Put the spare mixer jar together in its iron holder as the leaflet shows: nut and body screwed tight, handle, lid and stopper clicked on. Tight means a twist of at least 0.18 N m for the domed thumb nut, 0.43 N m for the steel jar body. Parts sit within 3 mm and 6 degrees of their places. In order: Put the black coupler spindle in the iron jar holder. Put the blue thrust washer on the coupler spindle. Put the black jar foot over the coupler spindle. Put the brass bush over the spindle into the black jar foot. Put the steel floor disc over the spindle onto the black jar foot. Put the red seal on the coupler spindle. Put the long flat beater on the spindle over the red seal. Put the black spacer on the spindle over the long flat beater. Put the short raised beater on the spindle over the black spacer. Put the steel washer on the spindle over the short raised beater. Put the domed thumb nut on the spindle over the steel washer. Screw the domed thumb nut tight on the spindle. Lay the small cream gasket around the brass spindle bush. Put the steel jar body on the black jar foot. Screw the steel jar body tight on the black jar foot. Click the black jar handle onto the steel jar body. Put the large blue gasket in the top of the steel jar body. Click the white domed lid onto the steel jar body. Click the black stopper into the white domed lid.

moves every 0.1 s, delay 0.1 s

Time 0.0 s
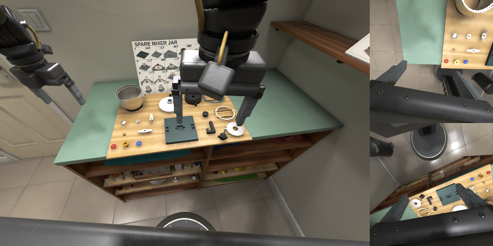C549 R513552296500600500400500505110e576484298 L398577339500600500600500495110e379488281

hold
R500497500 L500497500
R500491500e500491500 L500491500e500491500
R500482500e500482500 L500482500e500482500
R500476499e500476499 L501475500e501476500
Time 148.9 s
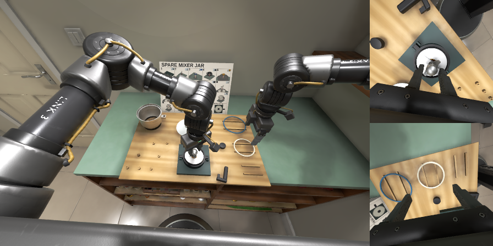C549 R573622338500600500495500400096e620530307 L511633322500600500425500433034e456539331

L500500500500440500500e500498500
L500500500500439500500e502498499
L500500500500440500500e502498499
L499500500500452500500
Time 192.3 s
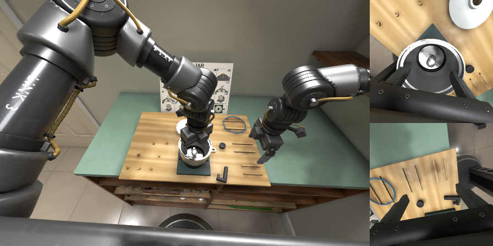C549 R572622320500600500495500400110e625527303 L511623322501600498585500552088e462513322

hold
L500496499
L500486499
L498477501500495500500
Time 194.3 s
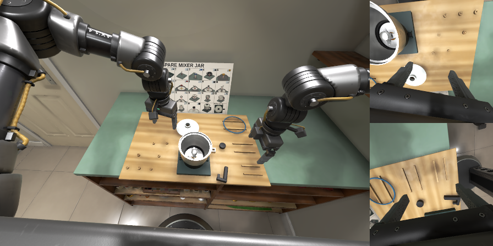C549 R572622319500600500497500400110e625527303 L477613345500600500404500527083e425516327

R479498491500470500460 L475505516500451500500
R475499489500462500460 L475506516500451500500
R471502487500457500460e473496517 L475506516500452500500e484510500
R469506486500453500466 L475506516500452500500
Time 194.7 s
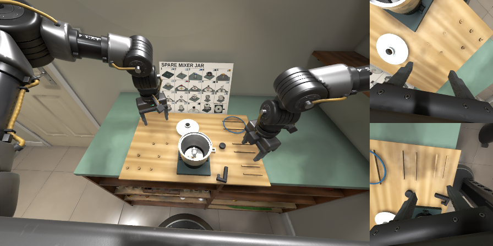C549 R564621316500600500535500406066e619526307 L467615352500600500409500458083e416522327

R468513486500451500500 L476507516500452500500
R470521487500455500500 L477508516500454500500
R475530489500463500500 L479508515500459501500
R483534492500474500500 L483508511500466501500
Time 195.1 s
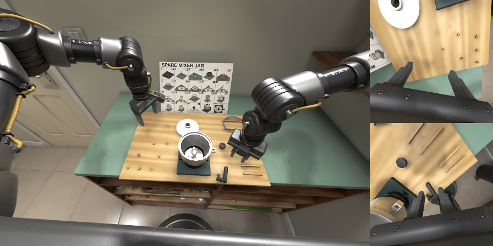C549 R552626311500600500586500449032e605529316 L457618359500600500456500410083e409527327

R491530496500486501500e487524510 L489508508500475500500
R497521498500494501500e494518504 L493508505500483500500
R499510499e499509502 L497504502500492500500e500503500
Le501499500
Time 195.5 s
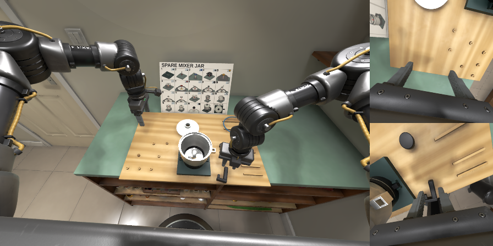C549 R547638308500600500596500472032e598539320 L452621362500600500493500400083e406532327

hold
hold
R501511499
R501522499
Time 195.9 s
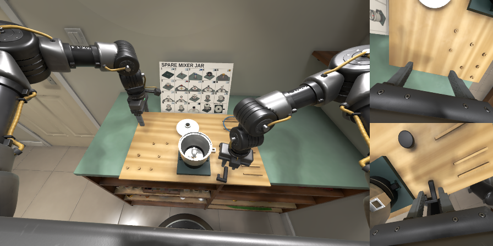C549 R547639309500600500596500472032e598540321 L452621363500600500496500400083e407531327

R501527499
R500523500
R500517499
R500511500 L499500500
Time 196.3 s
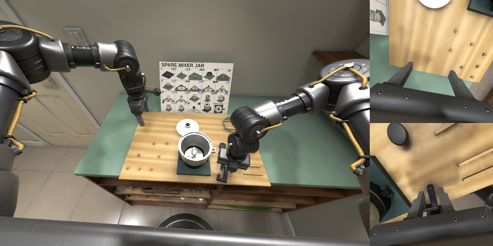C549 R547648308500600499596500472032e598549321 L452621362500600500495500400083e406531327

R500505500
hold
hold
R500500500500500500468
hold
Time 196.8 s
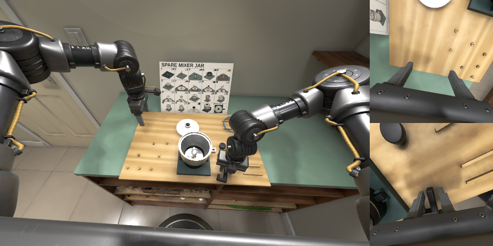C549 R547651308500600500596500472032e598552321 L451621363500600500495500400083e406531327

hold
hold
hold
hold
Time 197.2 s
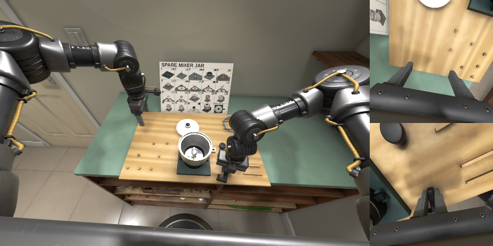C549 R547651308500600500596500472015e598552321 L451621363500600500495500400083e407531327

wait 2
R500489500
R499477500500501500500
R499465500499502500500e500466498
R498457500498502500500 L501498499501501500460
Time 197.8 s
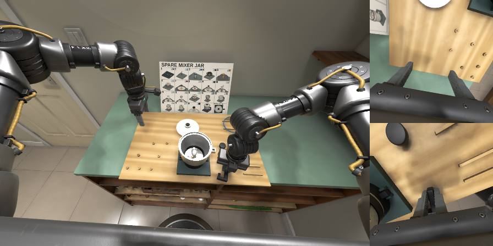C549 R547647308500600500596500472015e598548321 L451621363500600500495500400083e406531327

R496447502497504501500 L504489497502504500460
R494443503495508501500 L508478495505509499460
R490441505493513503500 L519468491509518498500
R485443506490518505500e512462483 L529464485513528497500
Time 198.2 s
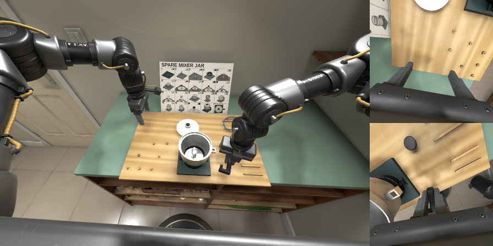C549 R545627309498600496594500465015e600530318 L453617362501600503489503401083e406528326

R477447510486526509500e515475484 L538462481517536494500
R471454514484533513500e518491487 L543463478518541490460
R466465519483537516500 L547465475517544486474
R464477522485539519500 L548467474515544484500e474499488
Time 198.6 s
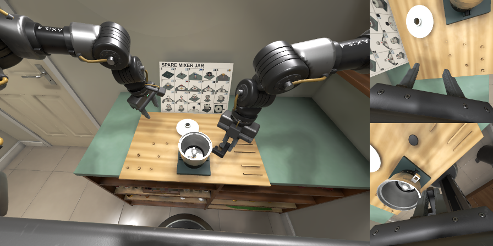C549 R537605313483597482576501435015e606519312 L468602355515596522446527420048e401519322

R464490523488538521500 L547471473512543482500e474509491
R466498523491538522500 L547473472510543480500e477518494
R471504522494533520500 L542478473506539481500e483523499
R475508519497529518500 L536483476503533482500e490523502
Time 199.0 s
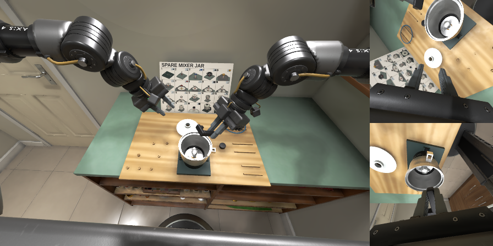C549 R522599322448584484532502405015e617531310 L487590343551584519421554471036e392522318

R482510515499521513500 L526492482501524486500
R488511510500515509500 L517499487500517490500
R494507505500508505500 L508501494500509495500
R497503501 L503500498
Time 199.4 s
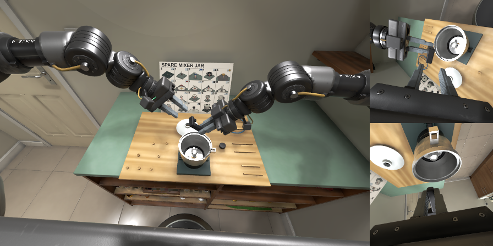C549 R514602328431572501500502400015e622544309 L499585335570572499428570502036e390529319

hold
hold
hold
L507508500
